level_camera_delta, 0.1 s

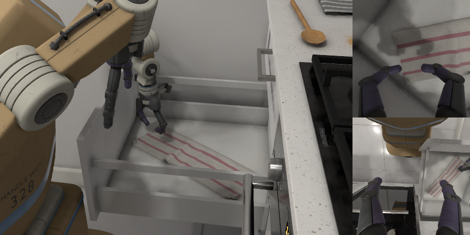R -114 411 691, -12 99 2, 15 0 99, 126, tips 0 -74 146, 0 74 147. L -80 766 1104, 5 100 4, 67 0 -74, 38, tips 0 28 130, 0 -27 131. Camera 1245, 0 55 84, 100 0 0

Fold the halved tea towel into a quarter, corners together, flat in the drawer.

R500500500 L493508506500500500501t500500500i500500500
